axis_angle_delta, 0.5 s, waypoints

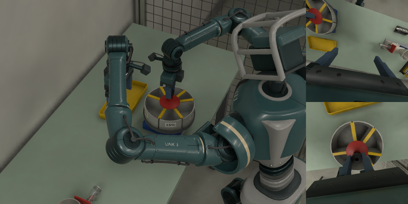R 422 25 167, 0 0 -100, 37 -93 0, 30. L 401 299 347, 0 0 -100, -33 94 0, 110. Base. Camera -398 1015 1390, 48 -52 -71, -73 -68 1

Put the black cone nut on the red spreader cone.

right position: 0.0 0.0 -0.8; gripper: 0.0
left position: 0.0 0.0 0.0; rotation: -0.68 -0.05 -0.73 0.4
base: 0.1 0.0 0.1
